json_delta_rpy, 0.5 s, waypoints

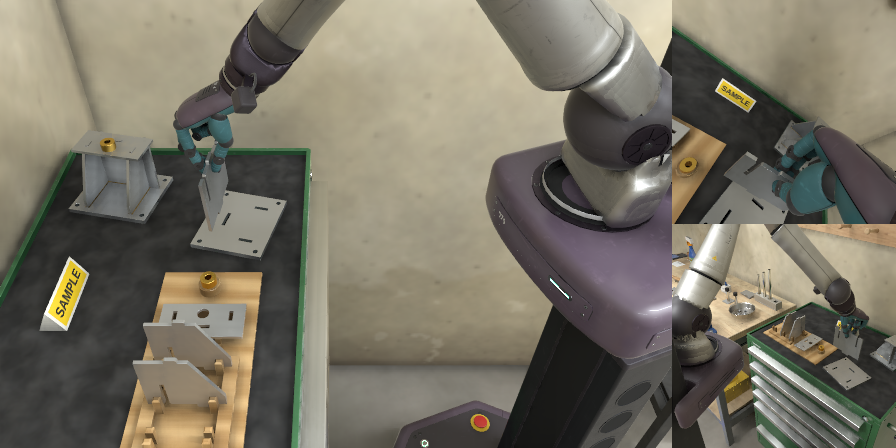R 459 -333 156, 1 0 -100, 90 -43 0, 0, tips 15 38 124, 23 51 125, 6 52 125, -10 43 56, -22 42 51. Base. Camera 540 406 720, -26 -68 -69, -94 35 0

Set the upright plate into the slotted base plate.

{"arm": {"position": {"x": -16.8, "y": -38.7, "z": -48.0}, "rotation": {"roll": -0.8, "pitch": -0.4, "yaw": -10.3}, "thumb": {"thumb_x": 5.6, "thumb_y": 35.1, "thumb_z": -19.7}, "index": {"index_x": -4.7, "index_y": -21.2, "index_z": -11.0}, "middle": {"middle_x": -1.2, "middle_y": -18.0, "middle_z": -11.2}, "ring": {"ring_x": -0.3, "ring_y": -0.5, "ring_z": -0.2}, "little": {"little_x": 1.1, "little_y": -1.7, "little_z": 1.4}}, "base": {"forward": -0.3, "left": 0.3, "turn_left": 0.0}}
